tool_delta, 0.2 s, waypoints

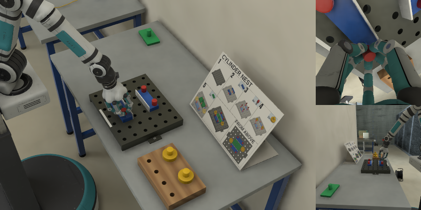R -150 1272 1221, 30 95 -4, 51 -19 -84, 19, tips 0 -17 146, 16 -6 146, 11 15 146, -10 14 146, -17 -5 147. Base. Camera 1372, 0 71 70, 100 0 0

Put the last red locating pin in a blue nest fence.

R498498509500500500485t500515491i480508488m489484489r511483487l522505487 B500500500
